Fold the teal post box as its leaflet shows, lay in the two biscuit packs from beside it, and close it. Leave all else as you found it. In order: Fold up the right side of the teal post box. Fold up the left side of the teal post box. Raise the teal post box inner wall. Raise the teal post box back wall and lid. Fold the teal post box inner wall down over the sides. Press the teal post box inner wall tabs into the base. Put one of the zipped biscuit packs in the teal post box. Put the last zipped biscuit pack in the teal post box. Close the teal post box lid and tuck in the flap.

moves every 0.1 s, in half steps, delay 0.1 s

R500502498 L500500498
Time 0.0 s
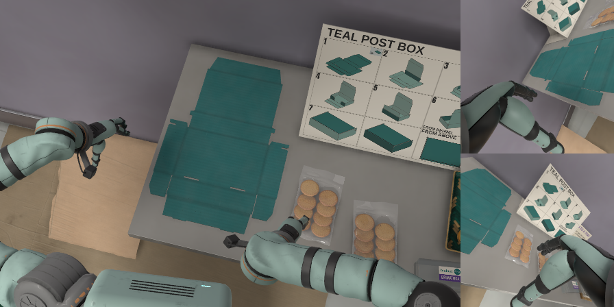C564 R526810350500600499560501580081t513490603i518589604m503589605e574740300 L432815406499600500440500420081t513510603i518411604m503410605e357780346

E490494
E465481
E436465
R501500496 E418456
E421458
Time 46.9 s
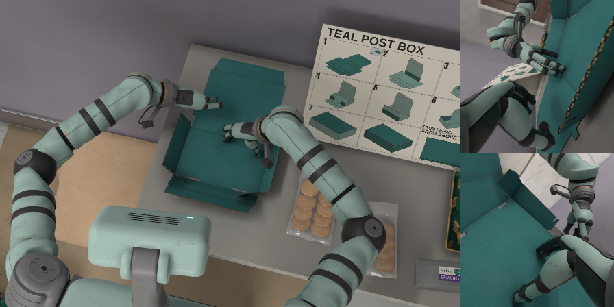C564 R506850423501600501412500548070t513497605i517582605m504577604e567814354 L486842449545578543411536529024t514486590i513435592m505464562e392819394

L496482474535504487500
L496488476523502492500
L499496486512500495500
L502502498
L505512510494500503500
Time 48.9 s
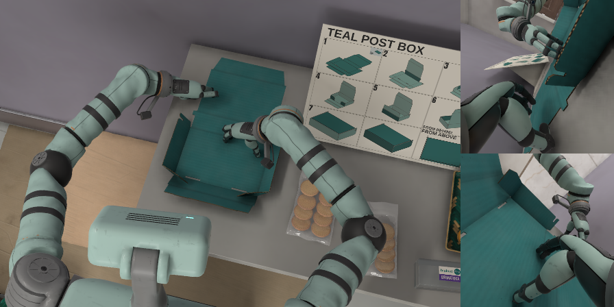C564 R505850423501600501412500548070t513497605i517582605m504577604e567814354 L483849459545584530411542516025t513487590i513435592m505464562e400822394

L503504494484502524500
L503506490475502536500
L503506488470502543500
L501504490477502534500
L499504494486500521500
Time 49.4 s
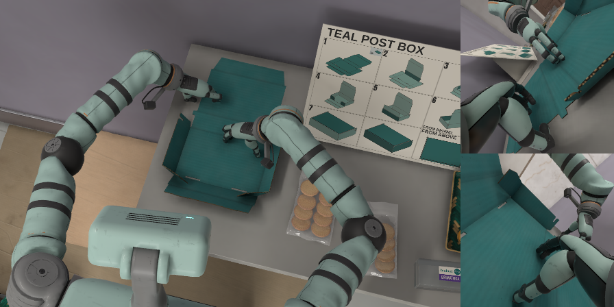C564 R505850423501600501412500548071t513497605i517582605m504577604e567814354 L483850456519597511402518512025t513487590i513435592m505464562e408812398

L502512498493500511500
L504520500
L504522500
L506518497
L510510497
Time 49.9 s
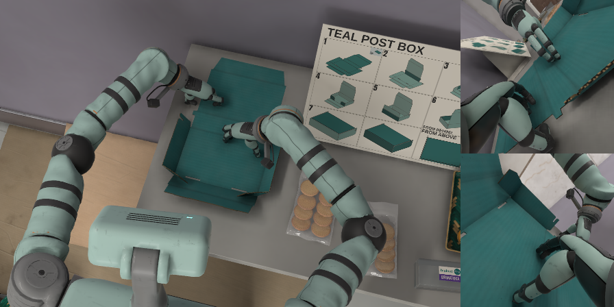C564 R505850423501600501412500548071t513497605i517582605m504577604e567814354 L483853455512599507401511512025t513487590i513435592m505464562e414810398

L512510497
L514510497
L514508497
L512508497t501500500
L512508497
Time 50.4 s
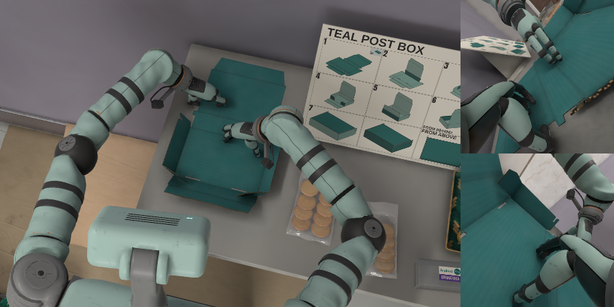C564 R505850423501600501412500548071t513496605i517582605m503577604e567814354 L485853454512599507401511512027t513488591i513435592m505464562e416810398

hold
hold
L508502495501500494500t501497500
L507494493507502489500e470502503
L507488491514502483500t502496499e452506500
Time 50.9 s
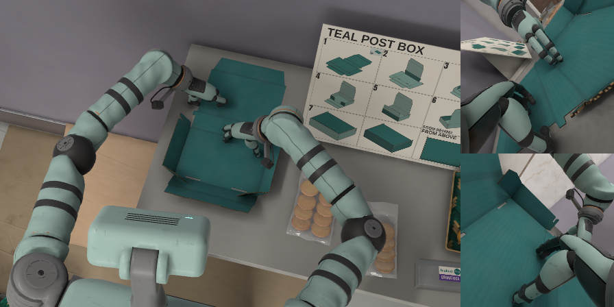C564 R505850423501600501412500548071t513496605i517582605m504577604e567814354 L486853454514599508402513512028t512490592i513435592m505464562e415810398

L505482489520502476500t503495498
L505478486528504473500t503494498
L506476483532506473500t504493497
L506474479535508471500
L502474476542508472500
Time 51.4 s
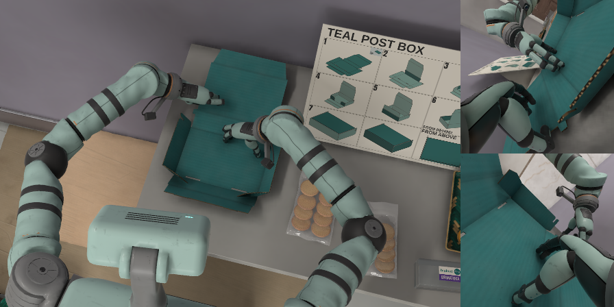C564 R505850423501600501412500548071t513495605i517582605m504577604e568815354 L487846452536588530407531522025t514487591i513435592m505464562e399815396

L496476474544506476500t499501500
L494476474540504478500t498503501
L494480474533504485500
L496488476525502492500
L499496484514500495500
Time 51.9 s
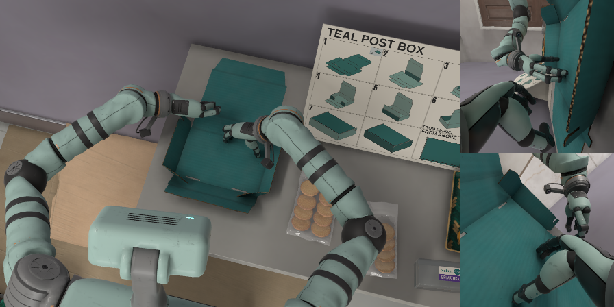C564 R506850423501600501412500548071t513496605i517583605m504577604e568814354 L486837445553564556415536539025t513486590i513435592m505464562e385824390

L500502496
L503510510492500503500
L506516522482500506500
L505522528474500506500
L505526530469500507500
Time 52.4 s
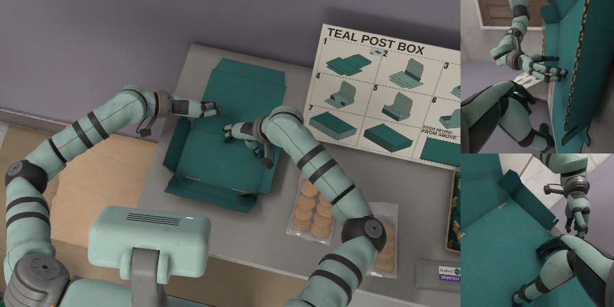C564 R506850423501600501412500548071t513496605i517582605m504577604e567814354 L486839447552567553415537536025t513487590i513435592m505464562e386825390

L501526528465500509500
L492526525463500510500
L485518528473500509500
L483510530482498506500
L495518531490492501500
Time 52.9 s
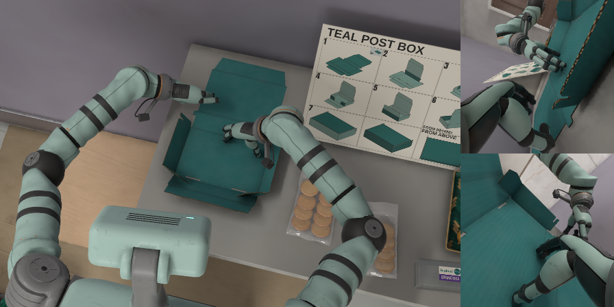C564 R506850423501600501412500548071t513496605i517582605m504577604e567814354 L484845454546583530412540525025t513487590i513435592m505464562e396821394

L507530529494486499500e526500504
L508524517496490498500e516500502
L503510506
hold
hold
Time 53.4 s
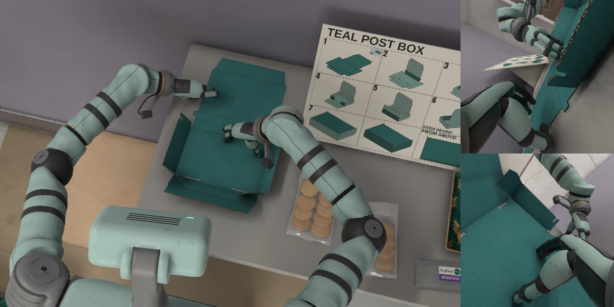C564 R506850423501600501412500548071t513496605i517582605m504577604e567814354 L484849459545584529411542517025t513487590i513435592m505464562e400821395

hold
hold
hold
L498504502
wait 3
L502506496491500513500
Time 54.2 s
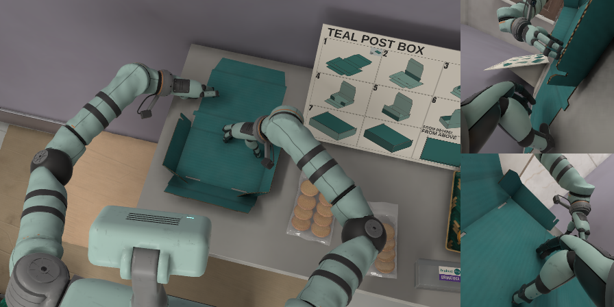C564 R506850423501600501412500548071t513496605i517582605m504577604e567814354 L484849459545584529411542517025t513487590i513435592m505464562e400821395

L501506492482502526500
L503504492475502536500
L503506490472502541500
L501504492477502534500
L499504494486500523500
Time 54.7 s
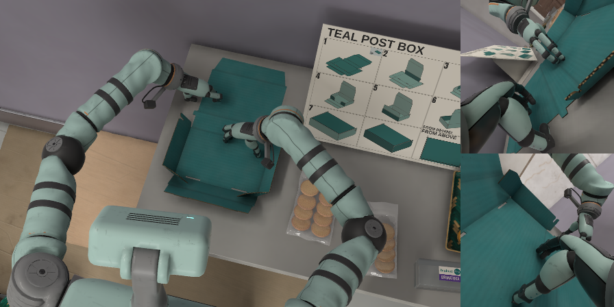C564 R506850423501600501412500548072t513496605i517582605m504577604e567814354 L483850456520597511403518513025t513487590i513435592m505464562e409811398

L502512496493500511500
L506520497
L506520499
L506516499
L508512499
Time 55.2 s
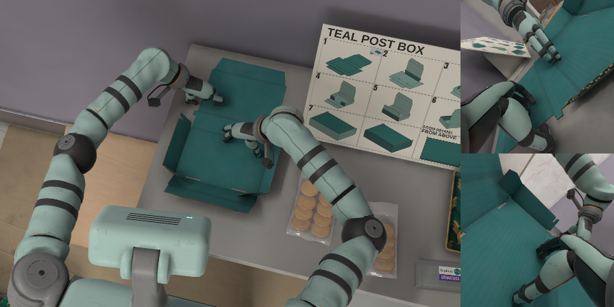C564 R506850423501600501412500548072t513496605i517583605m504577604e567814354 L484853455513599506402512513025t513487590i513435592m505464562e415809398

L512510497
L514510497
L514508497500500500500
L512508497
L512508497
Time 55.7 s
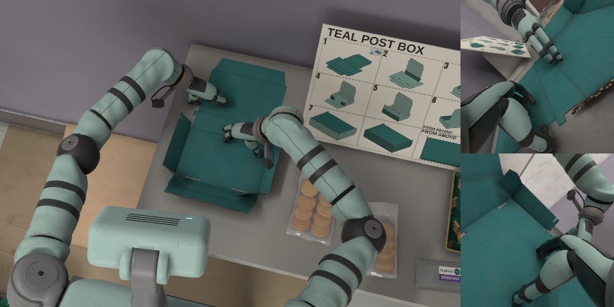C564 R505850423501600502412500548072t513495605i517582605m503577604e567815354 L486853454512599507401511513027t513488591i513435592m505464562e417809398

hold
L510510497t501497500
hold
Lt501496499
L508508497
L508502495503500494500t501495499
L507494491507500489500t502495499
L505488491512502483500
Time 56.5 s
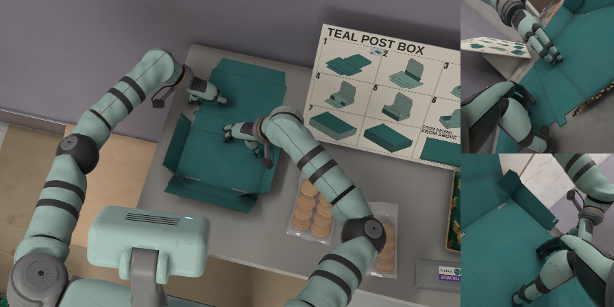C564 R505850423501600502412500548072t513495605i517582605m504576604e568815354 L486853454513599508402512513028t512489591i513435592m505464562e416809398

L507484489518502478500t503494498
L507490491513502485500e466508497
Lt504493497e492498499
hold
L510502495500500498500t504493497
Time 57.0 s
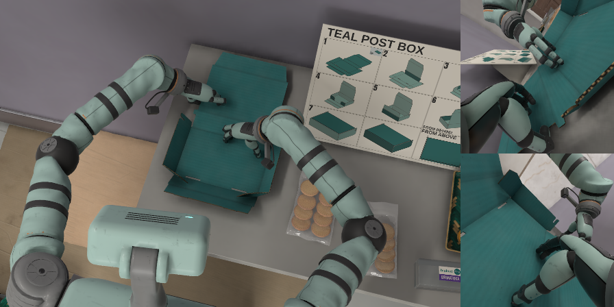C564 R506850423500600502412500548072t514495605i517582605m504576604e568815354 L486850454525595518404522516027t512489592i513435592m505464562e405812398

Lt504494497
Lt505494496
L512502495502500498500
L513496493510500497500
L509492493518500496500t501499499
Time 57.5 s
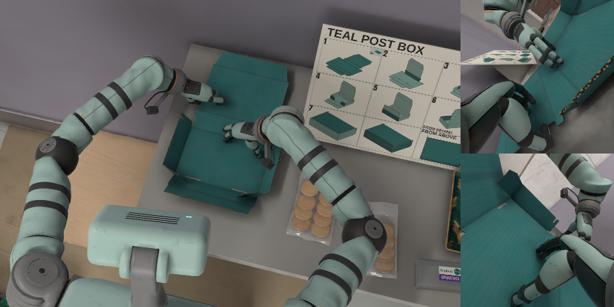C564 R506850423500600502412499548073t514494604i517582605m504576604e568815353 L486849453526595518404523517023t515485590i513435592m505464562e405812398

L500490496524502494500t498504502
L497490494527500491500t497505503
L499490492529500491500
L499490488529500491500t498502501
L499490488529500491500
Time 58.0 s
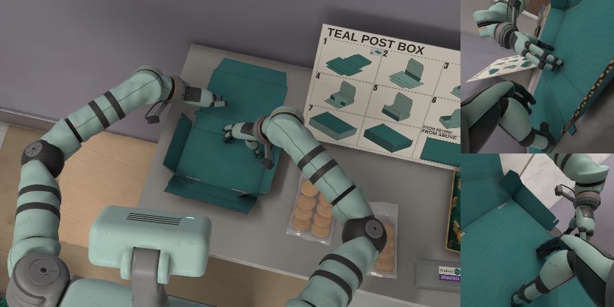C564 R506850423501600502412500548073t514495605i517583605m504577604e568815354 L488845452532586540406524523025t514486590i513435592m505464562e396814396

L499492488527500491500
L499498492518502494500
hold
L500504500500500500500
hold
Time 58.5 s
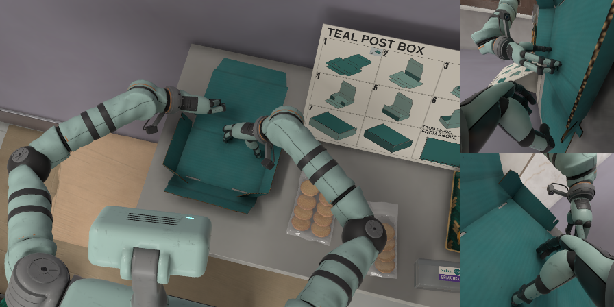C564 R506850423501600502412500548073t514494605i517583605m504577604e568815354 L487842450537574555407525528026t513487591i513435592m505464562e389816394

hold
R502508498 L496510516488500497500
R501488494 L491516531475502494500
R494472482498498500500t499500500 L486524542467502491500
R485456467500496500500m500502500 L484526542465502487500
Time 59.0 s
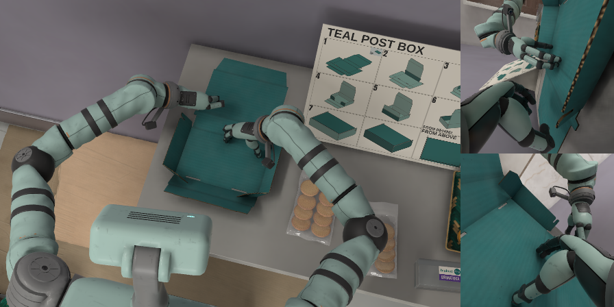C564 R506849423501600501412501548074t513495605i517583605m504581605e568814354 L486844454539579548408529526026t513487591i513435592m505464562e392818394

R480448454500494500500 L488524525471502489500
R475448446500492500500 L495520511481500494500
R468458437500490500500 L498514502492500497500
R461472429498488500500
R457486426498488500500
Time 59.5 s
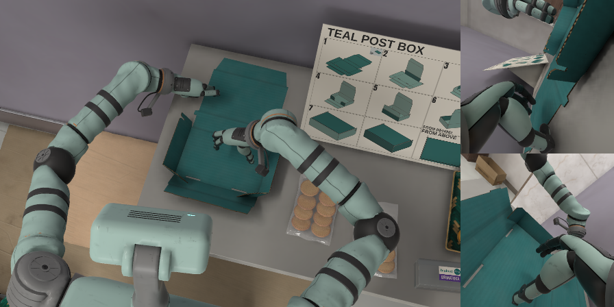C564 R500835410501600502410500543075t513495605i517583605m504583605e573806352 L484849460546584528411542519026t513487591i513435592m505464562e401821395

R455496424498488500500
R459508424498490500500
R465520429498492500500
R479522452
R490518475
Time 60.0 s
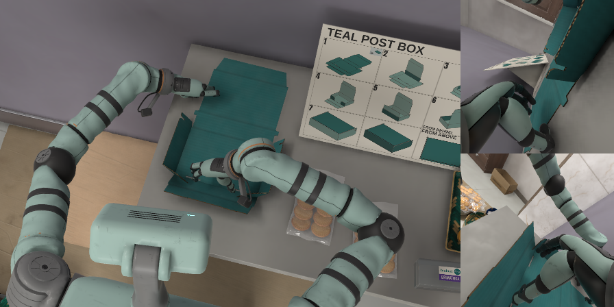C564 R488835390502600501406501534075t513495605i517583605m504583605e574805351 L484849460546584528411542519026t513487591i513435592m505464562e401821395

R494516482
R494514482 L500502498
R497514486
R497512488
R497512490
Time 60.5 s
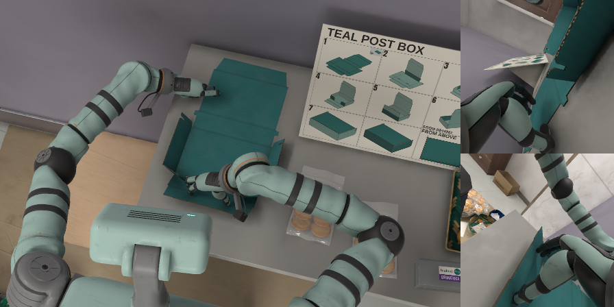C564 R486839385501600501406501533075t513495605i517583605m504583605e574808350 L484849460546584528411542519026t513487591i513435592m505464562e402821395

R497510492
R499506494
R500504496
hold
hold
